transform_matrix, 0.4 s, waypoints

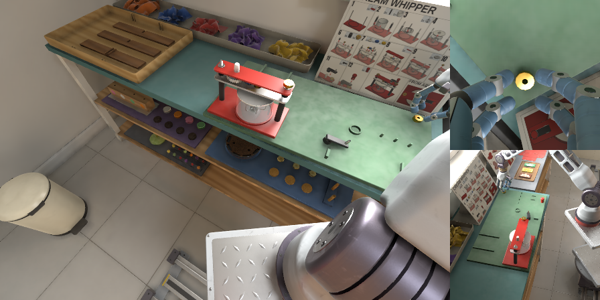R 707 -499 58, 0 1 -100, 91 41 0, 24, tips 18 -20 147, 18 20 146, -18 20 146, -18 -20 146. Head -5 56. Camera 301 184 534, 55 -5 -83, -9 -100 0
matrix: -0.407 0.914 -0.003 0.707 0.914 0.407 0.006 -0.499 0.007 0.000 -1.000 0.058; gripper: 0.024; thumb: 0.018 -0.020 0.147; index: 0.018 0.020 0.146; middle: -0.018 0.020 0.146; ring: -0.018 -0.020 0.146
head: -0.086 0.986

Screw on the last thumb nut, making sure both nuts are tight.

matrix: -0.406 0.914 -0.004 0.707 0.914 0.406 -0.003 -0.499 -0.002 -0.005 -1.000 0.030; index: 0.018 0.021 0.146; ring: -0.018 -0.020 0.147
